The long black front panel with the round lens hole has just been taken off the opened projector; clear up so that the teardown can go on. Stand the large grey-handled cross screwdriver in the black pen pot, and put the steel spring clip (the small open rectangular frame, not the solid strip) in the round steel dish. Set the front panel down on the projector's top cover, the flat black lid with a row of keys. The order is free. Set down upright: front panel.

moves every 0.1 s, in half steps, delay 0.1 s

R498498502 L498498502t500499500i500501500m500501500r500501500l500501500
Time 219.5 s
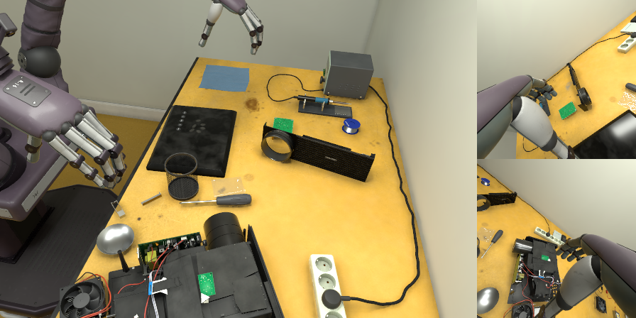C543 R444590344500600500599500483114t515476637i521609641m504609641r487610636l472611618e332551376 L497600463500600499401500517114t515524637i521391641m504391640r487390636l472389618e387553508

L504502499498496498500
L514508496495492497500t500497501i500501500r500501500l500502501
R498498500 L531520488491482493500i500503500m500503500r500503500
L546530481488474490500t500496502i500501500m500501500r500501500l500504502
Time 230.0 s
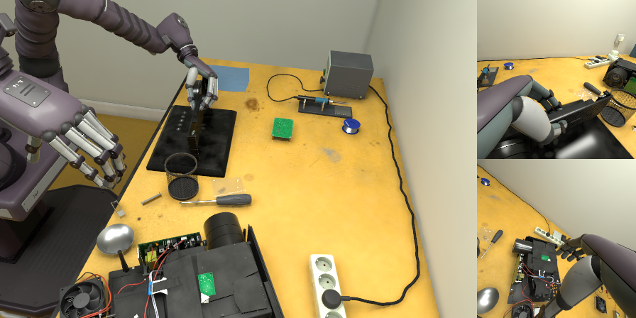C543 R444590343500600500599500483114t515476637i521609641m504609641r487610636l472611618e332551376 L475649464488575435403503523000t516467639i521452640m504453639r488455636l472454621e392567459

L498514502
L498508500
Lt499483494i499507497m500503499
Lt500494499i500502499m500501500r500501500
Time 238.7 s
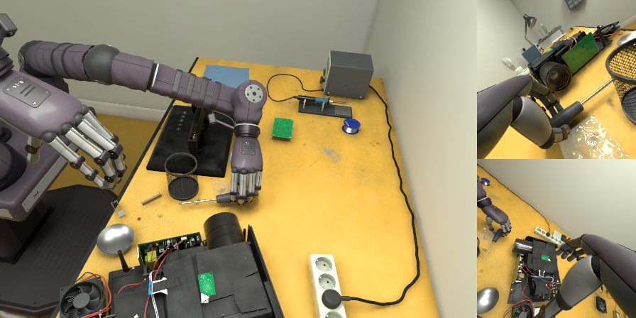C543 R444590343500600500599500483114t515476637i521609641m504609641r487610636l472611618e332551376 L505668398494597475499525597022t516477639i521439641m504440641r487443636l472442621e421609451

L493398505499504496500
L491396507498506488500
L485402506497508480500
L477412507496510470500e451436479
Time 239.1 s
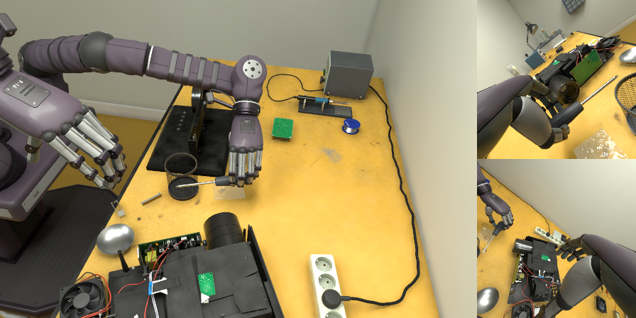C543 R444590343500600500599500483114t515476637i521609641m504609641r487610636l472611618e332551376 L504651399497597475502525597022t516477639i521439641m504440641r487443636l472442621e419602453

L471422510495512464500
L467426513494514458500
L466426515496516456500
L466428515496516456500
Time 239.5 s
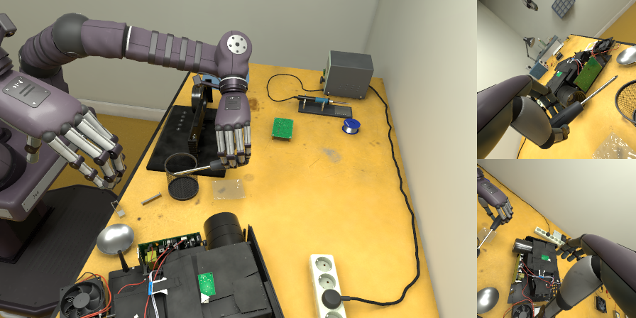C543 R444590343500600500599500483114t515476637i521609641m504609641r487610636l472611618e332551376 L501638400516594471515527595022t516477639i521439641m504440641r487443636l472442621e409590449

L464430515496516456500
L464436515496516456500
L462442514496516456500e430456490
L460452516496516456500e430462490
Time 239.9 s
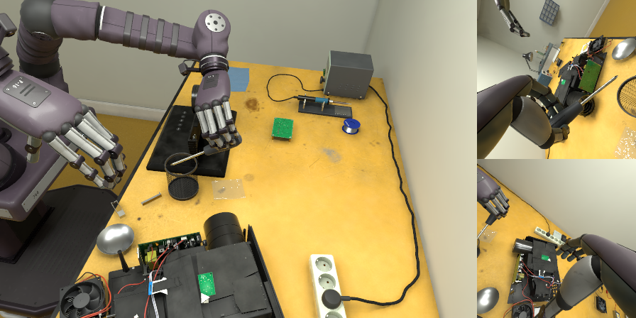C543 R444590343500600500599500483114t515476637i521609641m504609641r487610636l472611618e332551376 L495625402539585465532523592022t516477639i521439641m504440641r487443636l472442621e393577447

L458460516496516456500e430464490
L456466520496516456500e433466495
L457472522495516454500e435470497
L457476522496516456500e439474499
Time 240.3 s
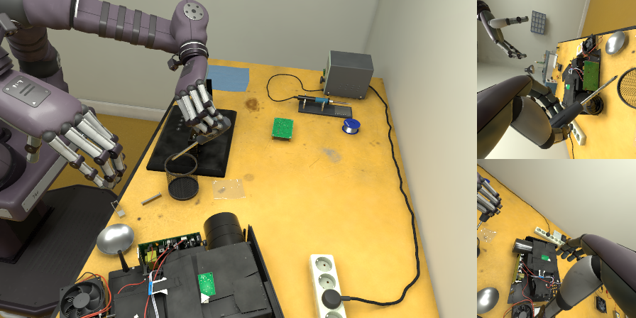C543 R444590343500600500599500483114t515476637i521609641m504609641r487610636l472611618e332551376 L490619404555573459544516588022t516477639i521439641m504440641r487443636l472442621e384572446

L458478520496516458500e445478500
L464480517497514464500
L472486514498510472500
L481490511497506482500
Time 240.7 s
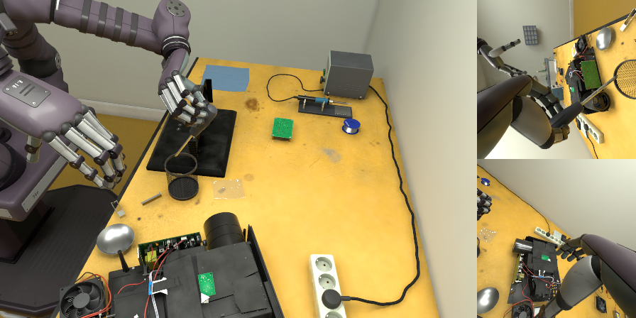C543 R444590343500600500599500483114t515476637i521609641m504609641r487610636l472611618e332551376 L484614407567556451555506583022t517477639i521439641m504440641r487443636l472442621e372567446

hold
hold
hold
hold
L496510503
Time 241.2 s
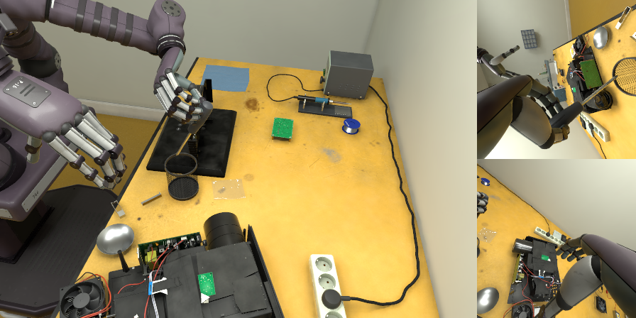C543 R444590343500600500599500483114t515476637i521609641m504609641r487610636l472611618e332551376 L483614407569553450557504582022t517477639i521439641m504440641r487443636l472442621e371567446

L494524501
L490548501
L488564504500500498500e505518479
L488580504e508524475
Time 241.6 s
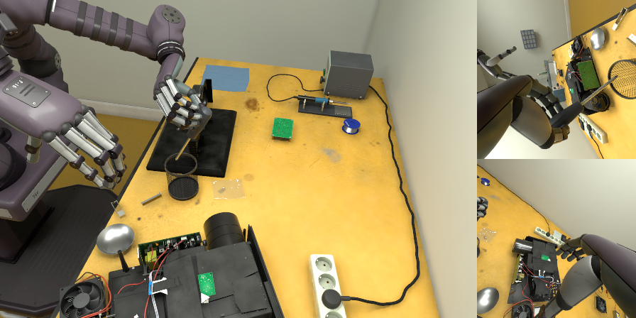C543 R444590343500600500599500483114t515476637i521609641m504609641r487610636l472611618e332551376 L482619407569553450557504582022t517477639i521439641m504440641r487443636l472442621e371567446

L486586504e510528472
L488586502
L486580502
L488564502
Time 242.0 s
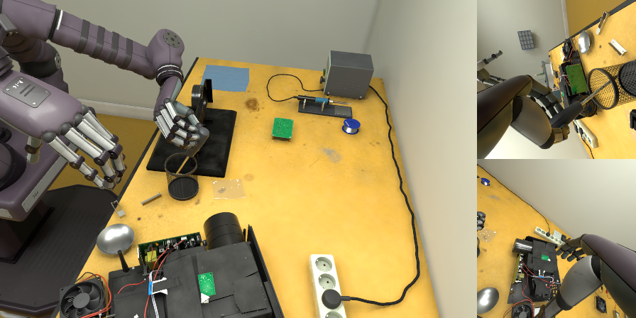C543 R444590343500600500599500483114t515476637i521609641m504609641r487610636l472611618e332551376 L480635407569552450557504582022t517477639i521439641m504440641r487443636l472442621e373572441

L490548503
L492530503
L494518503
hold
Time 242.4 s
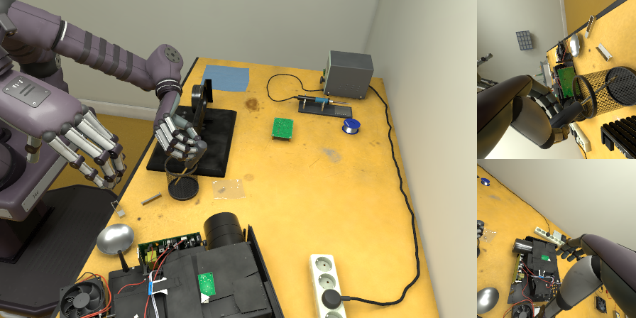C543 R444590343500600500599500483114t515476637i521609641m504609641r487610636l472611618e332551376 L479642407569552450557504582022t517477639i521439641m504440641r487443636l472442621e374574440

L498502502t499485496i500509497m500505498r500502500
Lt500495499i500503499m500502499r500501500
Lt500501500i500499500m500499500r500499500l500499500
Lt500503500i500497500m500497500r500497499l500496500
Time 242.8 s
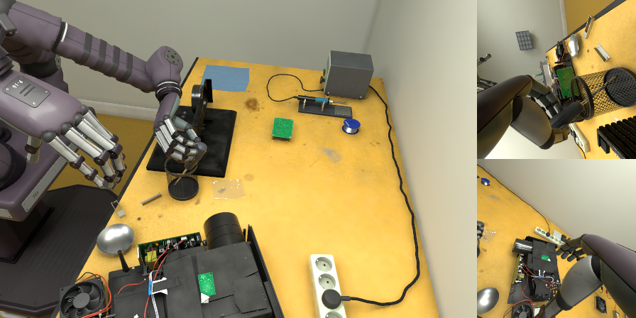C543 R444590343500600500599500483114t515476637i521609641m504609641r487610636l472611618e332551376 L479643407569553450557504582024t517478640i521438641m504440641r487443637l472442621e374574439

Lt500504500i500495500m500495500r500495500l500494500
Lt499512500i500488500m500487500r500485500l500484500
Lt499510500i500491500m500489500r500486500
Lt499506500l500490500
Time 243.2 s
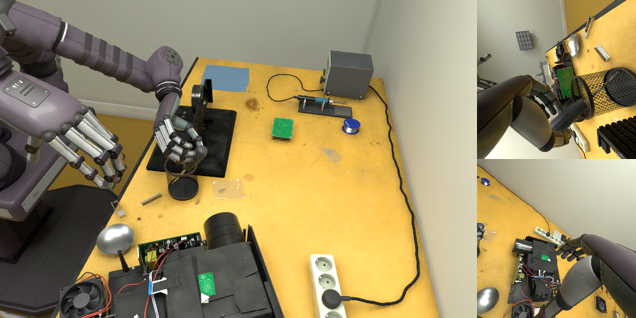C543 R444590343500600500599500483114t515476637i521609641m504609641r487610636l472611618e332551376 L479643407569553450557504582046t516489640i521427641m504428641r487429636l472427621e374574439

Lr501497500
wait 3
Rm500499500
Ri498500500m500482499r500490501l500498501
Ri496500500m500448483r501455493l499475508
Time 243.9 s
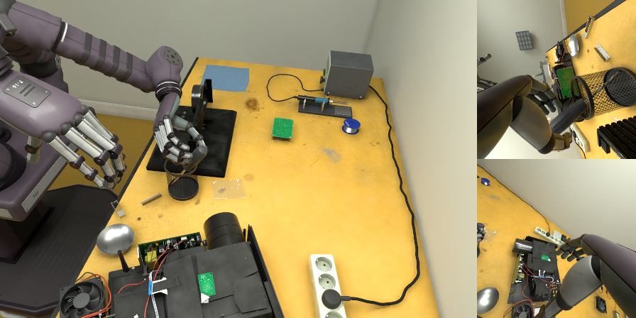C543 R444590343500600500599500483114t515476637i521609641m504608641r487609636l472611618e332551376 L479643407569553450557504582049t515490640i521426641m504426641r488426636l472424621e374574439

Ri495500500m502435457r502432467l501436496
Ri496500500m503455449r503442442l505426461
Rm502482467r502473448l505456441
Rl504490458
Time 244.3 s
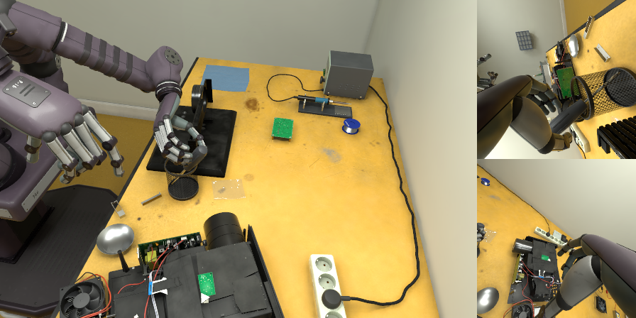C543 R444590343500600500599500483083t515475637i515609641m506538591r490534588l475532594e332551376 L479643407569553450557504582049t515490640i521426641m504426641r488426636l472424621e374574439

Rm500498492r501500491l502502482
Rr500500497l501501493
R497506508500498500500t500503501i500497501r500500498 L495492505
R494522517500492500500t500508503i500491502m500500497r500500497l500501497 L488484512e488496500
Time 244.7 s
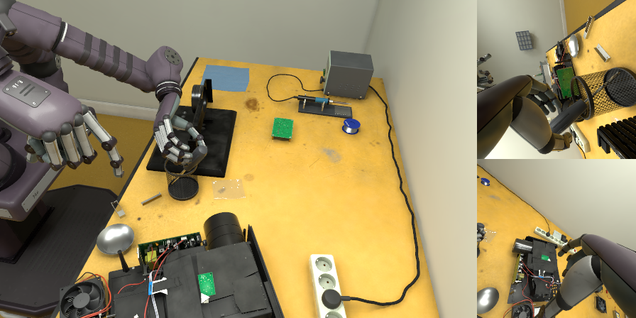C543 R444590343500600500599500483082t515475637i515609641m506535580r491532571l478531563e332551376 L479643407569553450557504582049t515490640i521426641m504426641r488426636l472424621e374574439

R490544532500486500500t500503501i500496500m500500499r500500499l500501500 L477468520
R486566546500478500500t500503501i500499499m500500501r500500501l500500501 L466454529
R482584559500472500500t500505500i500494499 L461440536500498500500
R479598568500466498500t500506500i500497499 L464430548499494504500e452462529
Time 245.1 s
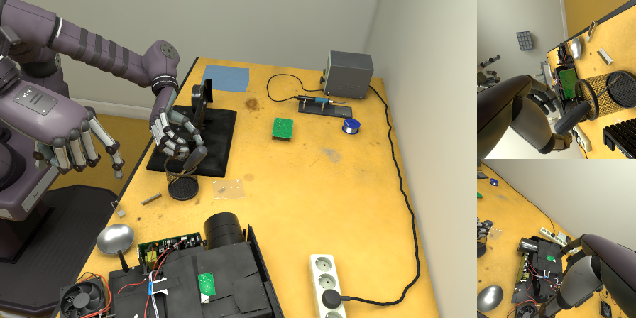C543 R443596347500600500599500490073t515481639i515604641m506535579r491532570l478532562e330551376 L476638410569552450557504582049t515490640i521426641m504426641r488426636l472424621e371572440

R478608572500464498500t500510500i500489500 L478430560497486508500t500504500i500496500m500496500r500496500l500496500e458464532
R478614574500464500500t500510502i500490501m500500499r500500499l500500499 L494434574494478515500e472466532
R480616572500464500500t500504500i500496500m500500499r500500499l500500499 L510446583493472519500t500510500i500490500m500490500r500489500l500489500e484470533
R482618571500464500500t500502499i500496499l501500500 L521456588493468521500t500510500i500490500m500490500r500490500l500490500e496476531
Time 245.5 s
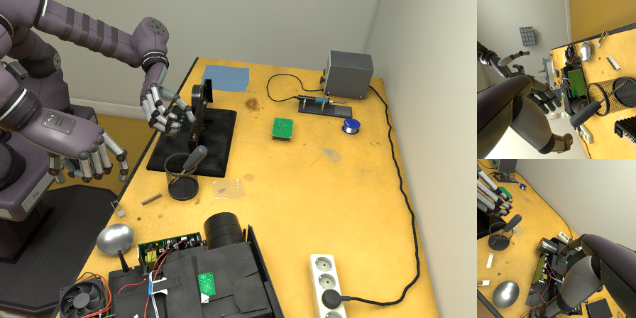C543 R440614359500600500599500510056t515492640i515592641m506535580r491532570l478532563e326551377 L472627419570555454551507586055t515493640i521423641m504423641r488423636l472420621e363566446

R482616571500462500500t500506498i500489492l500500501 L521470580493470521500t500509500i500491500m500491500r500491500l500491500e501482524
R480614572500462500500t500510492i500489491m500500501r500500501 L518478566494474517500t500506500i500495500m500495500r500495500l500495500
R482612571500464500500t500512487i500488485 L510488545495482511500t500503500
R484612571502464500500t500509485i500496492
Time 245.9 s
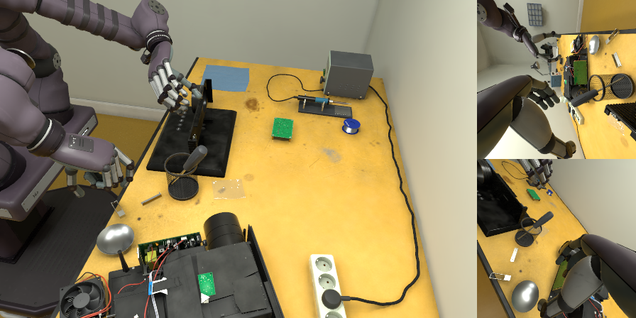C543 R437637372500600500594500534039t516503635i515579632m506535580r491532570l478532563e330551375 L475621434570562465532516593079t515505640i521412641m504411641r488411636l472408621e363562451

R485610567502464500500t499508490i500494493 L501496510
R482604561502466500500i500496497
R484590555500470498500t500504498i500496498
R484570545500478498500t500505500i500495500 L498498502500500500500
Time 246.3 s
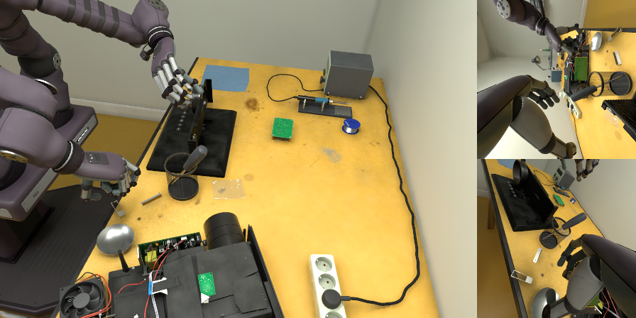C543 R435656383500600500585500553025t515513622i515571622m506535580r491532570l478532563e339551374 L476621436570563466529518594079t515505640i521411641m504411641r488410636l472408621e364562451

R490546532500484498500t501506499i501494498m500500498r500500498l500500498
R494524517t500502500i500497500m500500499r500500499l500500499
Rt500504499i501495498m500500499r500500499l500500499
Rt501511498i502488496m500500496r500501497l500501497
